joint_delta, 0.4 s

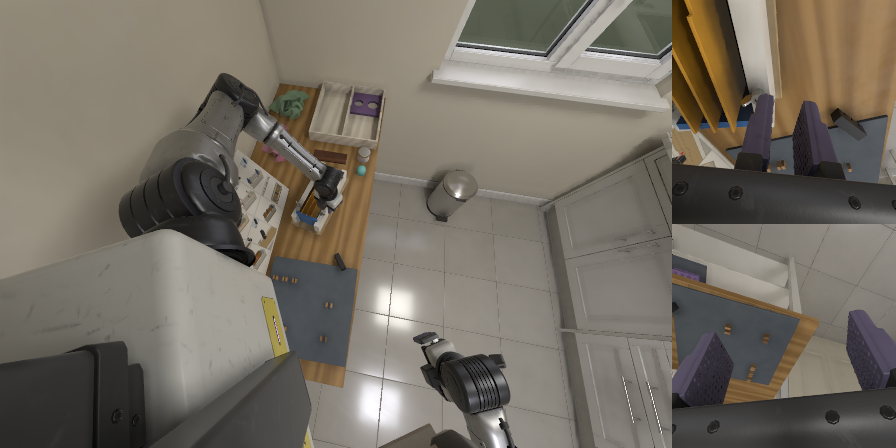R joints 49 39 -77 126 57 -96 81, 357 -130 1190, 0 0 -100, 0 -100 0, 94. L joints 19 71 -71 105 55 -50 -106, 282 421 1007, -3 -5 -100, 54 -84 3, 20. Torso joints 763. Base. Head 70 69. Camera 179 53 1806, 12 34 -93, 94 -34 0

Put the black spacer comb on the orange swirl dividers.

L515417475571431419480553 B500500500
